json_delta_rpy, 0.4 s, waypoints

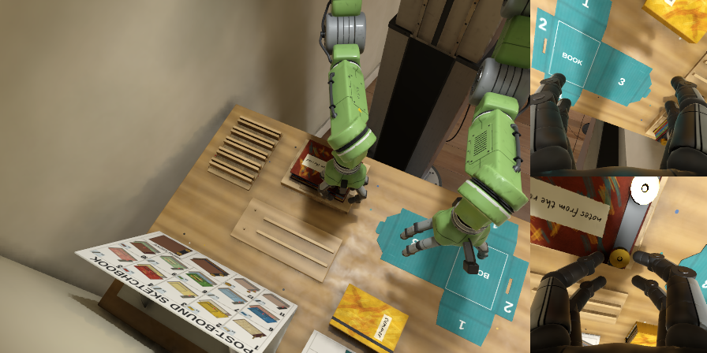R 387 48 66, 0 0 -100, -50 87 0, 35, tips 18 -25 147, 18 26 146, -18 25 147, -18 -25 147. L 396 303 169, 0 0 -100, 61 -79 0, 126, tips 18 74 147, 18 -74 147, -18 -74 147, -18 74 147. Base. Camera 779 252 1014, -28 -36 -89, -66 75 -9

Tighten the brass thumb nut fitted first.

{"right": {"position": {"x": 0.8, "y": 0.5, "z": -0.9}, "grip": 0.20, "thumb": {"thumb_x": 0.0, "thumb_y": 5.0, "thumb_z": 0.0}, "index": {"index_x": 0.0, "index_y": -5.0, "index_z": 0.0}, "middle": {"middle_x": 0.0, "middle_y": -5.0, "middle_z": 0.0}, "ring": {"ring_x": 0.0, "ring_y": 5.0, "ring_z": 0.0}}, "left": {"position": {"x": 0.1, "y": 0.0, "z": 0.0}, "index": {"index_x": 0.0, "index_y": 0.1, "index_z": 0.1}, "middle": {"middle_x": 0.0, "middle_y": 0.1, "middle_z": 0.1}, "ring": {"ring_x": 0.0, "ring_y": -0.1, "ring_z": 0.1}}}
